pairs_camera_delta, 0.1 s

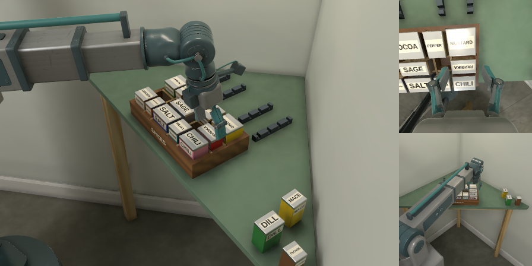R 26 -19 932, 14 67 73, 57 55 -62, 70. Camera 711, 0 -75 -66

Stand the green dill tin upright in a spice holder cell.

position x=+11 y=+8 z=-24 rotation rx=+0.2 ry=+6.0 rz=+6.6
